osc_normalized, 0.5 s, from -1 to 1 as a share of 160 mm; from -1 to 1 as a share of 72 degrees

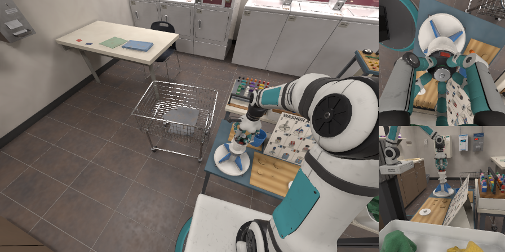R 517 64 998, 0 0 -100, 74 -67 0, 42, tips 0 -29 147, 27 -9 146, 17 23 147, -17 24 146, -27 -9 147. Base. Camera 14 208 1644, 59 17 -79, 28 -96 0

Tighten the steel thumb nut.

[0.009, -0.001, 0.002, 0.000, -0.001, 0.783, 0.47, 0.000, 0.000, 0.000, 0.000, 0.000, 0.000, 0.000, 0.000, 0.000, 0.000, 0.000, 0.000, 0.000, 0.000, 0.000, 0.000, 0.000, 0.000]
